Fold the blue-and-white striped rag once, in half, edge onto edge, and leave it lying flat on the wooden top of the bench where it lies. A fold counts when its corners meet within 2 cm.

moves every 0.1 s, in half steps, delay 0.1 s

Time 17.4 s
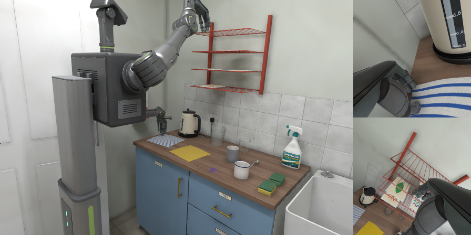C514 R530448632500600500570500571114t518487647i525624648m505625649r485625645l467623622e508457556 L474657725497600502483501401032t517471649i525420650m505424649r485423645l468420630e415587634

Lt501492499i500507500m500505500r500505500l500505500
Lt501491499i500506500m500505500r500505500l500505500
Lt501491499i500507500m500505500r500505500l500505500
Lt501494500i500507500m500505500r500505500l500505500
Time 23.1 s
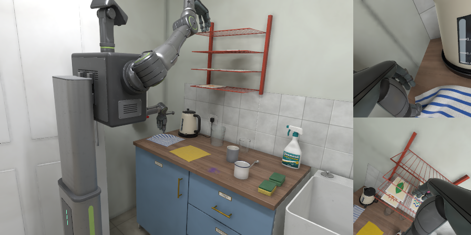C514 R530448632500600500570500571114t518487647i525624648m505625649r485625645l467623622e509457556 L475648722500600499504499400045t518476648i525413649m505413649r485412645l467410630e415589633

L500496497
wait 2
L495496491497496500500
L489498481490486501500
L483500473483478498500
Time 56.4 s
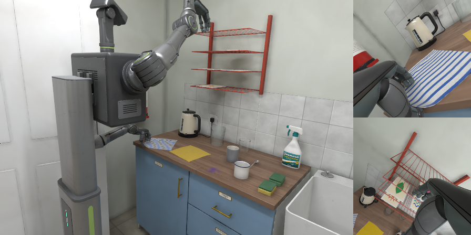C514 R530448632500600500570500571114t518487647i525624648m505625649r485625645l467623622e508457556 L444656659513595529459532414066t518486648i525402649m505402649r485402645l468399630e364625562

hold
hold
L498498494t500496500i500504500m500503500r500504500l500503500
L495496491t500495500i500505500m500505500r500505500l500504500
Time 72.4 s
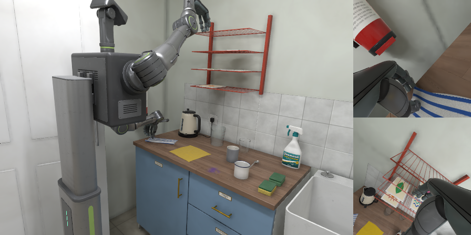C514 R530448632500600500570500571114t518487647i525624648m505625649r485625645l467623622e509457556 L450654701489599510549514414034t518470648i525418649m505418649r485419644l467416630e405608613

L490480529502484499500
L491474526503486500500
L493462519505488503500
L496444511509492508500
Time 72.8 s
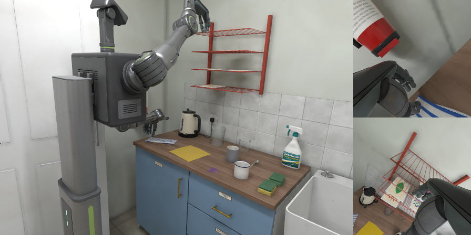C514 R530448632500600500570500571114t518487647i525624648m505625649r485625645l467623622e509457556 L449651706489599511556515418035t518470648i525418649m505418649r485418644l467416630e407604617

L498418501512500511500
L502396490510510512500
L503392466504518507500
L505400441494520499500
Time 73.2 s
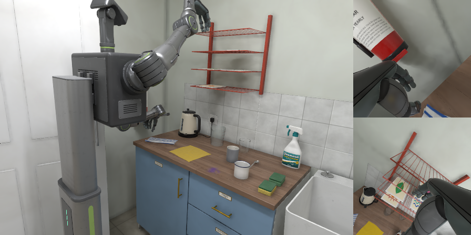C514 R531448632500600500570500571114t518487647i525624648m505625649r485625645l467623622e509457556 L449637706484597516552523418035t518471648i525418649m505418649r485418644l467416630e407604617

L505418415488522495500
L506430398485522492500
L509442389488522495500
L511448382492522499500
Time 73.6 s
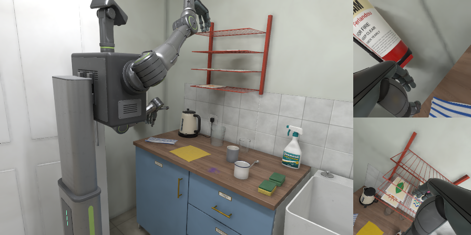C514 R530448632500600500570500571114t518487647i525624648m505625649r485625645l467623622e509457556 L450625691489599512543516411035t518471648i525418649m505418649r485418644l467416630e404609611

L512450380494522502500
L510454385495522504500
L508466415
L503482451
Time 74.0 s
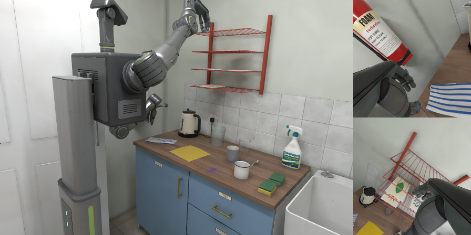C514 R531448632500600500570500571114t518487647i525624648m505625649r485625645l467623622e509457556 L452617674489599511532514406035t518471648i525418649m505418649r485418644l467416630e408614599

hold
hold
hold
hold
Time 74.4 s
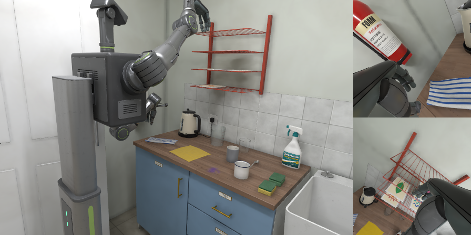C514 R530448632500600500570500571114t518487647i525624648m505625649r485625645l467623622e508457556 L452617672489599511531514406035t518471648i525418649m505418649r485418644l467416630e409614597

hold
L501496494
L501496494
hold
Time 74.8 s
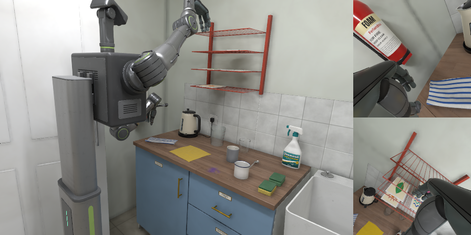C514 R531448632500600500570500571114t518487647i525624648m505625649r485625645l467623622e508457556 L452617672489599511531514406035t518471648i525418649m505418649r485418644l467416630e409614597

hold
hold
L502498496
hold
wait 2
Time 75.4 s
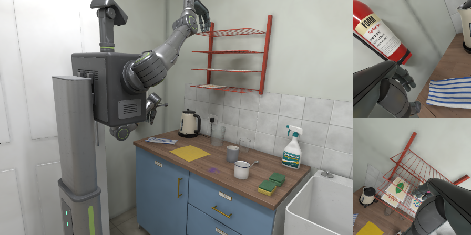C514 R530448632500600500570500571114t518487647i525624648m505625649r485625645l467623622e508457556 L452617671489599510531513406035t518471648i525418649m505418649r485418644l467416630e409614597

hold
hold
hold
hold
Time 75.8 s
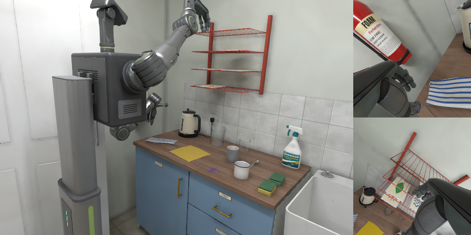C514 R530448632500600500570500571114t518487647i525624648m505625649r485625645l467623622e508457556 L452617671489599510531513406035t518471648i525418649m505418649r485418644l467416630e409614597

hold
hold
hold
hold
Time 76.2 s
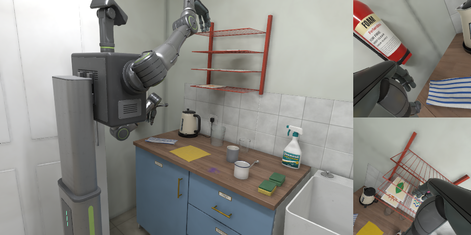C514 R530448632500600500570500571114t518487647i525624648m505625649r485625645l467623622e508457556 L452617671489599510531513406035t518471648i525418649m505418649r485418644l467416630e409614597

done
